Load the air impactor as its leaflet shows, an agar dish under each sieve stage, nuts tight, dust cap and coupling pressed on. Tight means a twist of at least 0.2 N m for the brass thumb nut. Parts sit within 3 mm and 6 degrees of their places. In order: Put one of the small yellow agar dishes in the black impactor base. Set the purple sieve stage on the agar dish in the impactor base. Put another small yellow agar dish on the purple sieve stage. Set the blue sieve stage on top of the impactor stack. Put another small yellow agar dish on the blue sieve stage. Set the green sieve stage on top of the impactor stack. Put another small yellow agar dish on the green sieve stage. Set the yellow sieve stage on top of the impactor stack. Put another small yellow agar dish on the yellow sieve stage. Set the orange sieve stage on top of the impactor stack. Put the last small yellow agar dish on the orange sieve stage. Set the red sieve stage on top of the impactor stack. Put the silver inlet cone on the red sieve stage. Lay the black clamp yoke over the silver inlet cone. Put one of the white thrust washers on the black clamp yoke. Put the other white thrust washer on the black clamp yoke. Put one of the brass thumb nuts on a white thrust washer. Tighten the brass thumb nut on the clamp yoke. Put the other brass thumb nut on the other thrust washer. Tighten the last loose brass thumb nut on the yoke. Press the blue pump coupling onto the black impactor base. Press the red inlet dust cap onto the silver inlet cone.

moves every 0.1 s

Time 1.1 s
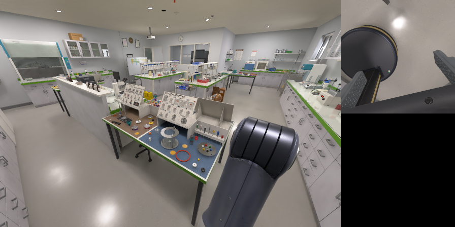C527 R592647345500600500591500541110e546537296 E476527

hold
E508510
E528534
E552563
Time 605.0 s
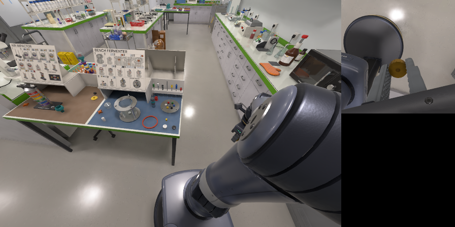C549 R580624321500600500585500552026e535523265 E494549

B503539448
B502534454
B502530459
B502526465
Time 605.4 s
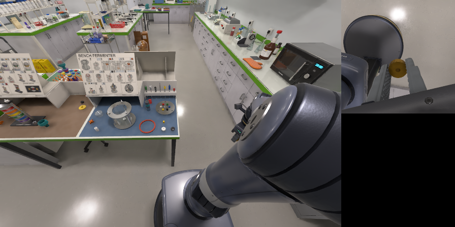C549 R580624321500600500585500552026e535523265 E494549

B501521472
B500516479
B500511485
B500506492
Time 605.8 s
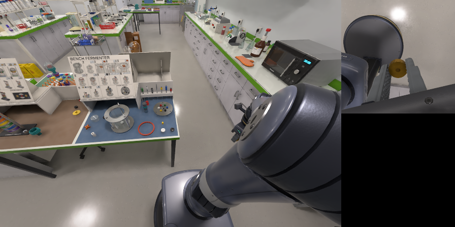C549 R580624321500600500585500552026e533523265 E494549

hold
hold
hold
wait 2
B500502500
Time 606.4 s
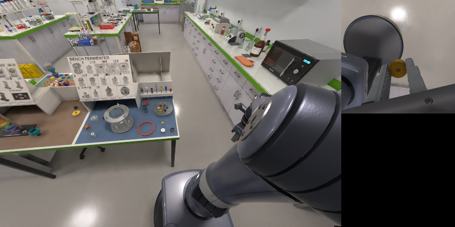C549 R580624321500600500585500552026e533523265 E494549

B501507500
B502512500
B502517500
B502522500
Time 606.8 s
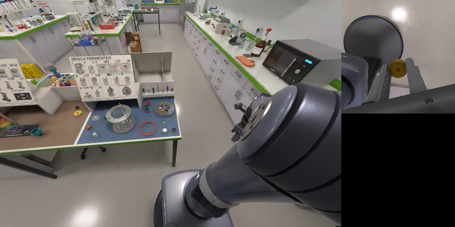C549 R580624321500600500585500552026e533523265 E494549

B503527500
B504531500
B505536500
B505541500
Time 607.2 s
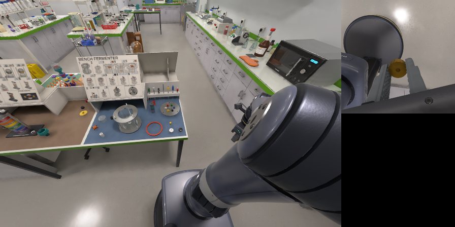C549 R580624321500600500585500552026e533523265 E494549

B505544499
B506548499
B506551500
B507555500
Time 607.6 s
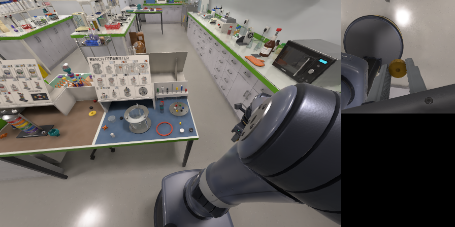C549 R580624321500600500585500552026e533523265 E494549

B507559500
B508562500
B508565500
B508567500
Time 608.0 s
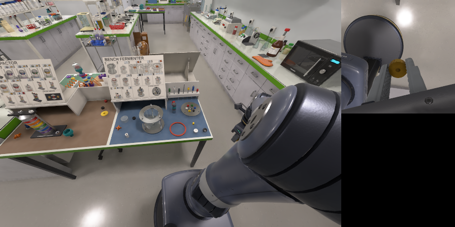C549 R580624321500600500585500552026e533523265 E494549

B508569500
B509570499
B509572499
B509573500
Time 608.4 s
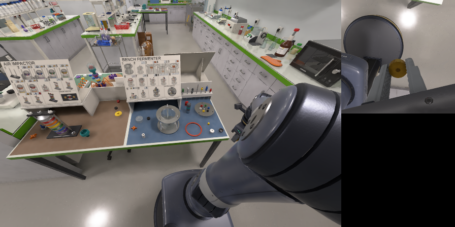C549 R580624321500600500585500552026e533523265 E494549

B509575500
B509575500
B509575500
B509573500
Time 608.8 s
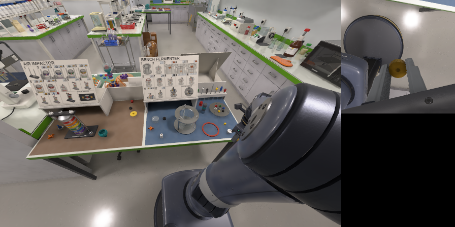C549 R580624321500600500585500552026e533523265 E494549

B509574499
B509573499
B509571500
B508569500
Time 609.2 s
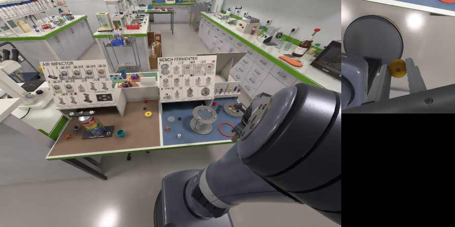C549 R580624321500600500585500552026e533523265 E494549

B508568500
B508565500
B508563500
B507561500
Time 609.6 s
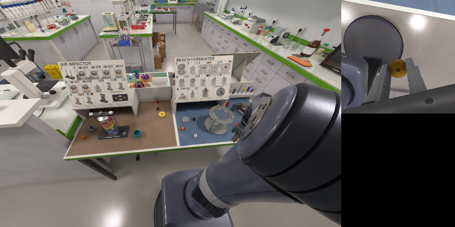C549 R580624321500600500585500552026e533523265 E494549

B507557500
B507554500
B506551499
B505546499
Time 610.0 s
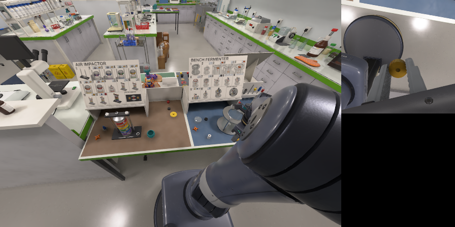C549 R580624321500600500585500552026e533523265 E494549

B505542500
B505538500
B505535500
B504530500
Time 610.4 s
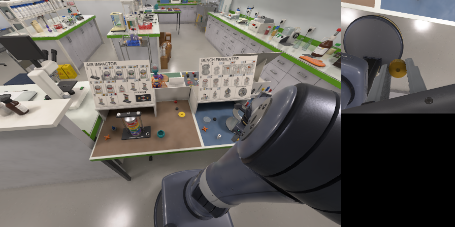C549 R580624321500600500585500552026e533523265 E494549

B503524500
B502520500
B501515500
B501510500
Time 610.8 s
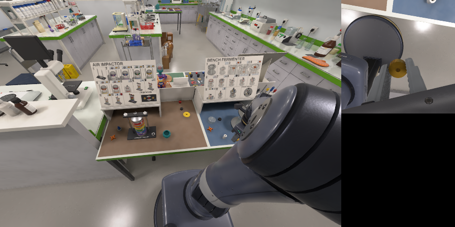C549 R580624321500600500585500552026e533523265 E494549

B501505500
hold
hold
R499500500500499500500
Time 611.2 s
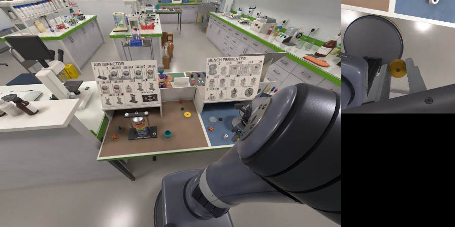C549 R580624321500600500585500552026e533523265 E494549

R490499504500496500500
R480499508500491500500
R471500511500486500500
R465500513500483500500
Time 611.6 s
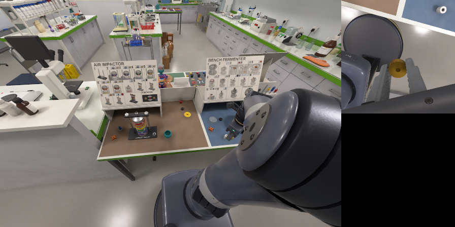C549 R572624324501600500578500563026e532523263 E494549

R461498515500482501500
R460498515500482501500
R459498515501482501500
R459498514501482501500
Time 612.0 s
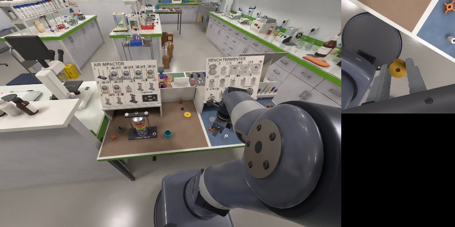C549 R557623329501600499561500579026e533523260 E494549

R459497515500482501500
R460497516500482501500
R461499515500482501500
R461499514500481501500
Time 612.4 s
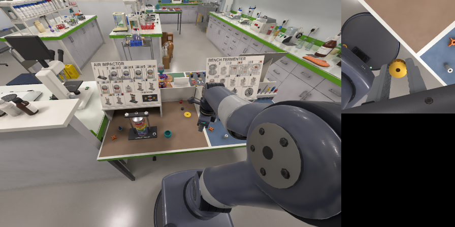C549 R538622336501600500535500594026e535523263 E494549

R461498514500482501500
R461498514500482501500
R461498515500482501500
R461498515500481501500
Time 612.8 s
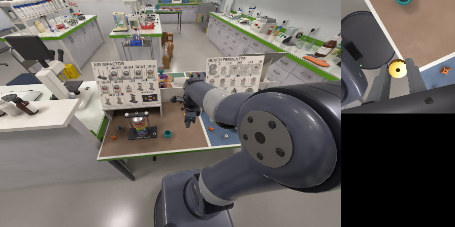C549 R521622343501600500508500600026e534523270 E494549

R461498515500482501500
R461497515500482500500
R462497515500482500500
R461498515500482501500
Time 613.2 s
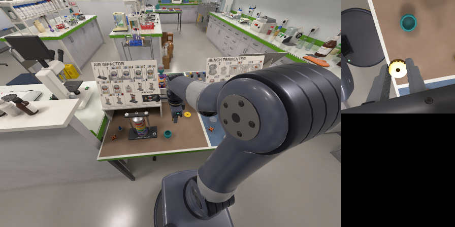C549 R504621349501600500480501598026e530524279 E494549

R461500514500482501500
R461501515500482501500
R461500515500482501500
R461499514500482501500
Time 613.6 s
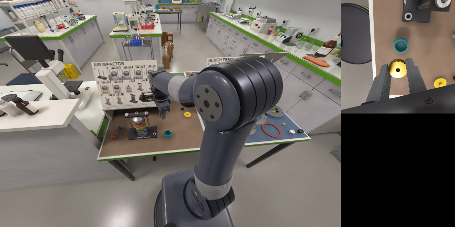C549 R487621356501600499454501589026e523526289 E494549

R462499514501482501500
R462498514501482501500
R463497513500483500500
R465497513500484500500
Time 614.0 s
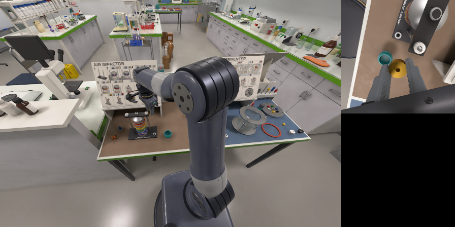C549 R470620362501600500432501574026e514531297 E494549

R473498510500487501500
R482499506500492501500
R491499503500496501500
hold
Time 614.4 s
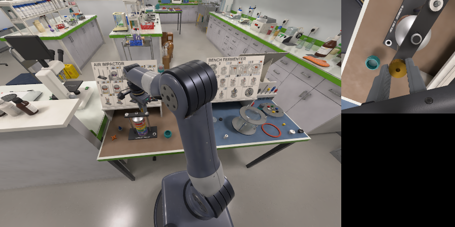C549 R461620365500600500423500563026e509534301 E494549

hold
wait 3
R502499499
hold
hold
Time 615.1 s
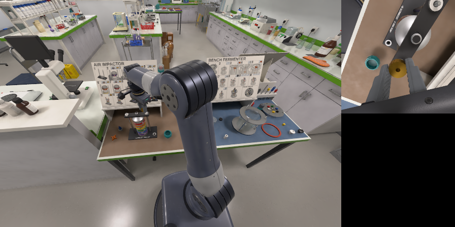C549 R461620365500600500423500563026e509534301 E494549

R501499499
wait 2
R504502502
R507505504
R507507505
R505505504501499500500
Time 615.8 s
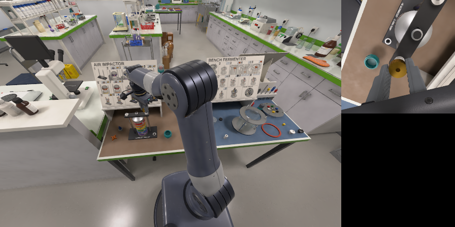C549 R463622366500600499423500563026e509534302 E494549

R504502502
hold
R501499499
hold
hold
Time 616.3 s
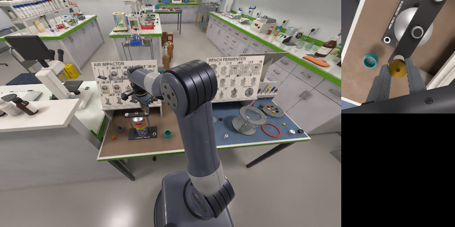C549 R463623367500600500422500563026e510534302 E494549

hold
R501502500
R502504500
R502505500
R502504500
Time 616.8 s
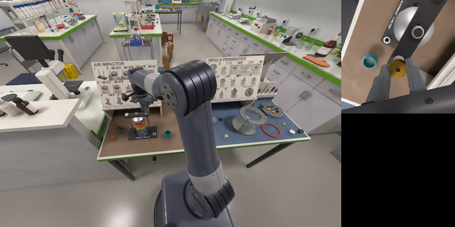C549 R463624367500600500422500563026e509534303 E494549

R502504500
R502504500
hold
R502501500
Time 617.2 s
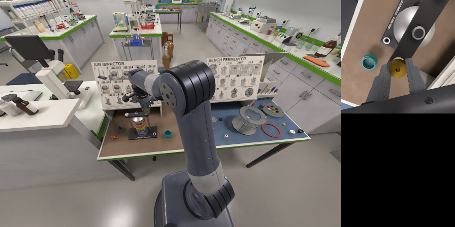C549 R463626367500600500422500563026e509535304 E494549

hold
hold
R502501499500522500500
R502501499500544500500
R502501499500553500500
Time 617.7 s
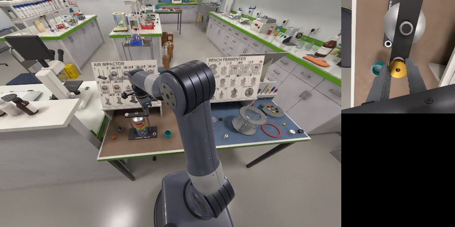C549 R463626367500600500454500589026e509535304 E494549

R502501499500554500500
R502501499500553500500
R502501499500553500500
R502501499500553500500
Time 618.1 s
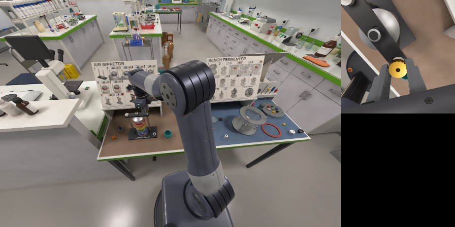C549 R463626367500600500532500595026e509535303 E494549

R502501499500553500500
R502501500500553500500
R502501500500553500500
R502501500500552500500
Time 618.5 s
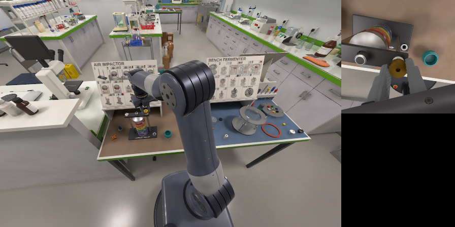C549 R463626367500600500589500545026e509535304 E494549

R502501500500553500500
R502501500500553500500
R502501500500554500500
R502501500500554500500
